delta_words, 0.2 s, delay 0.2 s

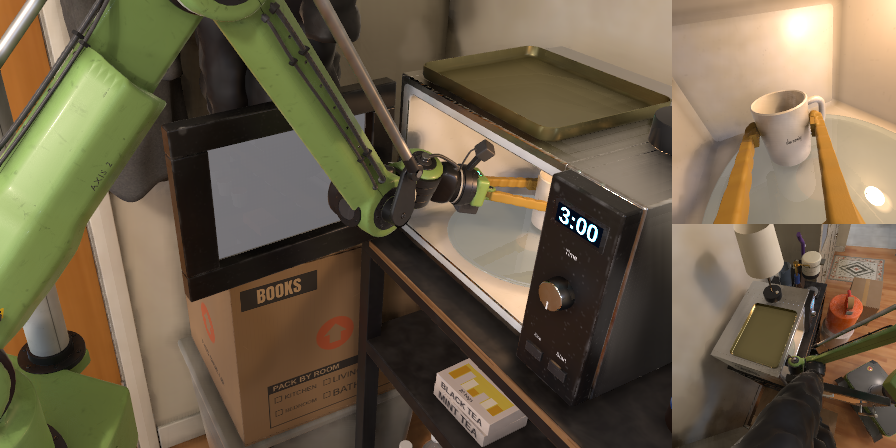R 378 551 988, 96 21 17, 17 -1 -99, 76. Camera 612, 0 53 85, 100 -1 0

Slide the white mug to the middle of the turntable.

R left 1 up 10 near 1 tipaway 0 close 11
